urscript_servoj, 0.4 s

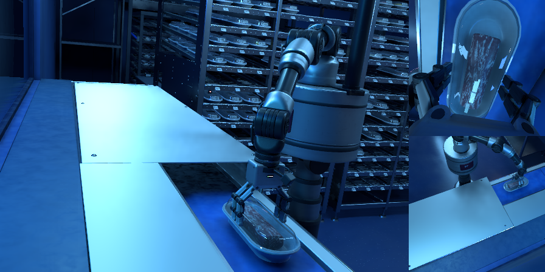R joints -47 89 43 0 48 137, 450 459 837, 0 0 -100, 100 1 0, 112. Torso joints 230. Camera 935 1324 1285, -33 -91 -24, -94 31 10
servoj([-0.8279, 1.5487, 0.7514, 0.0041, 0.8448, 2.3838])
rq_move(18)
set_torso([0.230])

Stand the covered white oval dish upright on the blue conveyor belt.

servoj([-0.8278, 1.5927, 0.6995, 0.0037, 0.8510, 2.3840])
rq_move(42)
